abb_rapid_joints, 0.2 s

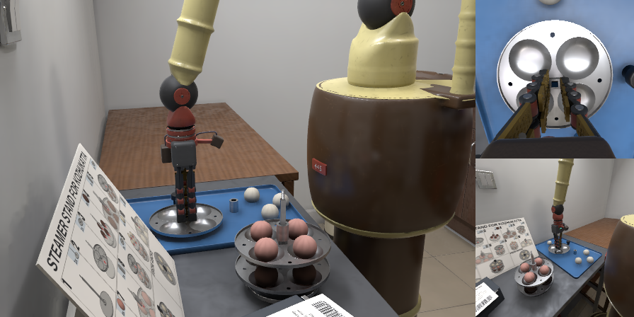R joints 6 28 48 86 0 17 4, 531 -51 38, 0 0 -100, -18 -98 0, 16. Torso joints 358. Camera 799 912 490, -37 -88 -31, -92 39 -2
MoveAbsJ [6.0,28.0,48.4,85.9,0.4,17.4,3.8], vmax, fine, tool0;
g_MoveTo 15.7;
Set_torso [357.8];

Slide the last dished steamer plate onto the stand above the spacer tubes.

MoveAbsJ [6.1,27.8,48.3,86.0,0.4,17.5,3.7], vmax, fine, tool0;
g_MoveTo 0.5;
